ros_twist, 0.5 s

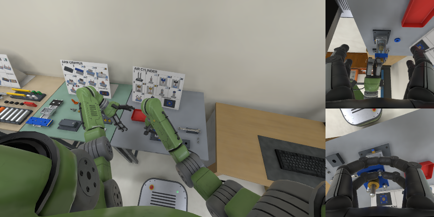R 418 110 150, 0 0 -100, 26 97 0, 0, tips 18 -6 129, 18 4 129, -18 12 131, -18 -11 131. L 449 281 201, 0 -65 -76, 100 0 0, 126, tips 18 74 147, 18 -74 147, -18 -74 147, -18 74 147. Base. Camera 105 13 833, 58 8 -81, 14 -99 0

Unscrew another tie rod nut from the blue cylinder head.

right_twist: {linear: {x: 0.000, y: 0.000, z: 0.000}, angular: {x: 0.00, y: 0.00, z: 0.00}}
right_gripper: {position: 0.014}
right_thumb: {thumb_x: 0.000, thumb_y: -0.034, thumb_z: 0.013}
right_index: {index_x: 0.000, index_y: 0.047, index_z: 0.020}
right_middle: {middle_x: 0.000, middle_y: 0.041, middle_z: 0.021}
right_ring: {ring_x: 0.000, ring_y: -0.042, ring_z: 0.021}
left_twist: {linear: {x: 0.000, y: 0.000, z: 0.000}, angular: {x: 0.00, y: 0.00, z: 0.00}}
left_gripper: {position: 0.126}
left_thumb: {thumb_x: 0.000, thumb_y: 0.000, thumb_z: 0.000}
left_index: {index_x: 0.000, index_y: 0.000, index_z: 0.000}
left_middle: {middle_x: 0.000, middle_y: 0.000, middle_z: 0.000}
left_ring: {ring_x: 0.000, ring_y: 0.000, ring_z: 0.000}
cmd_vel: {linear: {x: 0.000, y: 0.000}, angular: {z: 0.000}}
